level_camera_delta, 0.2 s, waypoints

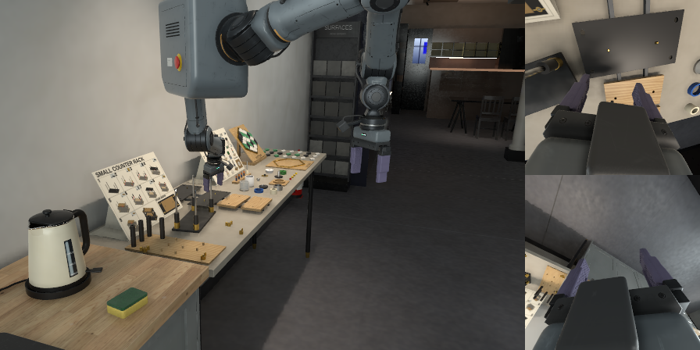R 293 295 1114, 0 100 0, 46 0 -89, 94. L -227 591 1948, -7 97 23, 62 -14 77, 80. Base. Camera 690, 0 26 96, 100 -2 0

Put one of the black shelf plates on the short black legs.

R500500500 L473514501494484498500
